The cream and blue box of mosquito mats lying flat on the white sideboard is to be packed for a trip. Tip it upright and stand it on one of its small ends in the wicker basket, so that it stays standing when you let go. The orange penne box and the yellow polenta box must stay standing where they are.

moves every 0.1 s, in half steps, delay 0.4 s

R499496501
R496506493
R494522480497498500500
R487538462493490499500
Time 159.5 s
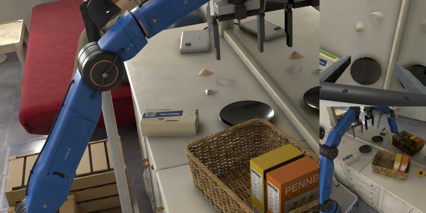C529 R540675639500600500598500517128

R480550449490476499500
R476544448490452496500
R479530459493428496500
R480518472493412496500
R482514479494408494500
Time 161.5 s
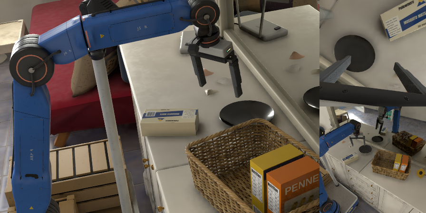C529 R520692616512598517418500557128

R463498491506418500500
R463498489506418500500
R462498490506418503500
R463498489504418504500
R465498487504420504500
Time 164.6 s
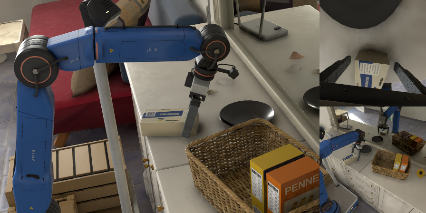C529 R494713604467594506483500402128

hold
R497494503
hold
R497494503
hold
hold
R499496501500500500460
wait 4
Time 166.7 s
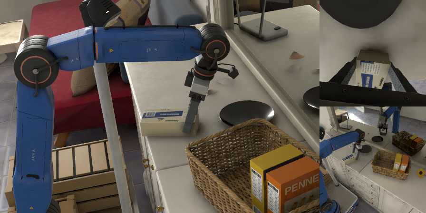C529 R493712604466594506483500402084

R510428473490512482500
R511438472489514480500
R511450475489512480500
R510462479490510482500
R504476487
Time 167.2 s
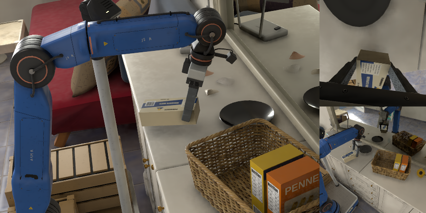C529 R495698600474597504478498403084

hold
hold
hold
R500494500499502499500
R504482490494506492500
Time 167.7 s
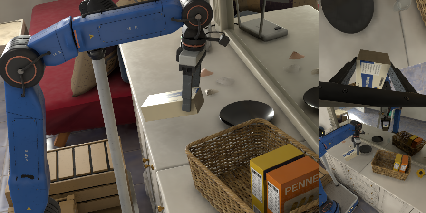C529 R497690596486599499471495405084

R510464479490510484500
R514446463485514476500
R520438452480516472500
R523432446479518470500
R524432445477518469500
R524434442477518469500
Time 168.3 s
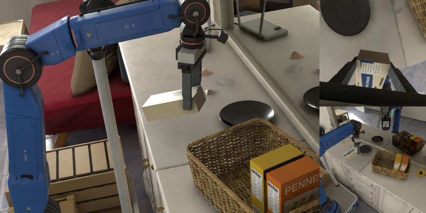C529 R499686593493600495466493406084

R524432439477518469500
R526434435476518470500
R526436435475518469500
R526436435475518469500
R526438435475518469500
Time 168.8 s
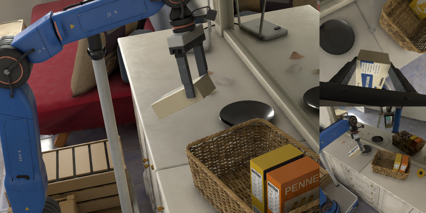C529 R505670579517596477449489415084

R528440432476518470500
R527442431476518470500
R528444429473518470500
R527446428473520470500
R528452427473520470500
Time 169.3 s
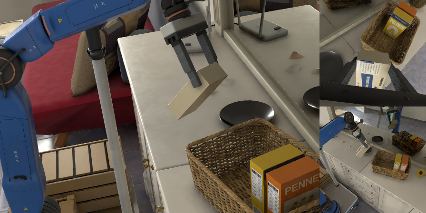C529 R512655562535583456434488426084

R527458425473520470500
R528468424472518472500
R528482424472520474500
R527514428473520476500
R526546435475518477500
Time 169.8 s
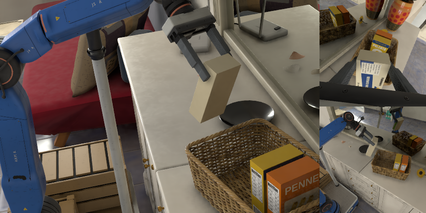C529 R520643543544561434420493440084

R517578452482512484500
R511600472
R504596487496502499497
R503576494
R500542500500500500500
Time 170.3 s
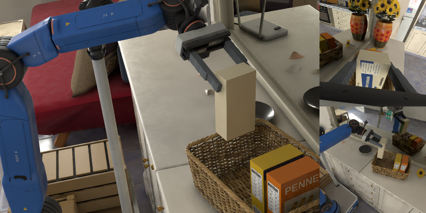C529 R526646525542536417411500455084

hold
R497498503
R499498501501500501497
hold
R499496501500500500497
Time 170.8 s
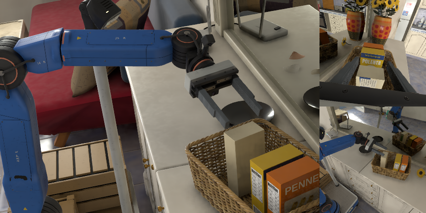C529 R528665522542533415410500456079

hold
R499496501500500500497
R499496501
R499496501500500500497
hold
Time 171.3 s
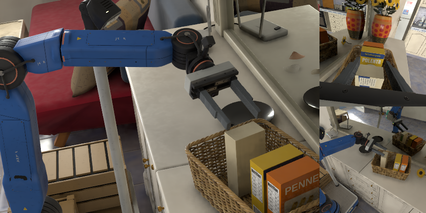C529 R528665522541534415410500456073

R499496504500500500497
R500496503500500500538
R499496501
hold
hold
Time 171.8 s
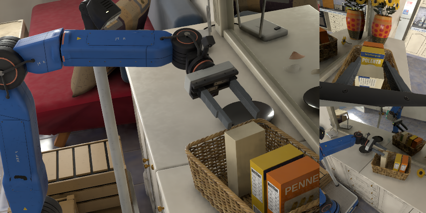C529 R528665522541534416410500456064

hold
hold
hold
hold
R491478517
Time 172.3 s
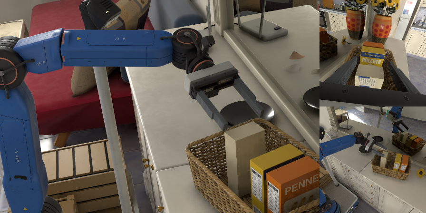C529 R528665522541534416410500456105

R484456532
R476430547
R476418549
R477406548
R482404541
R484410532
R490422524
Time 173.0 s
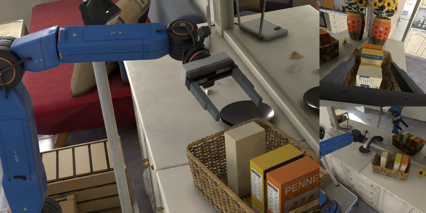C529 R525656529541534416410500456105

R493452513
R497480506
R499496501499500499500
hold
hold
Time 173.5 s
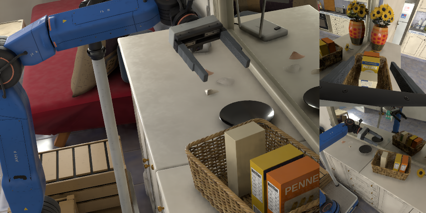C529 R521635537541534416410500456105

hold
hold
hold
hold
hold
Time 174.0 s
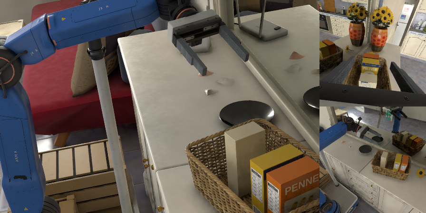C529 R521634537542534416410500456105

hold
hold
hold
hold
hold
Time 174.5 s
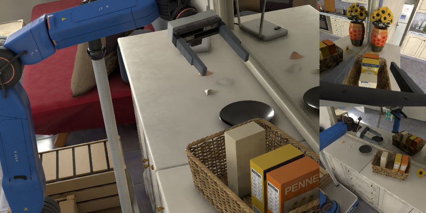C529 R521634537542534416410500456105

hold
hold
hold
hold
hold
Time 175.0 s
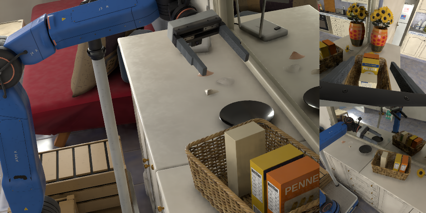C529 R521634537542534416410500456105

done
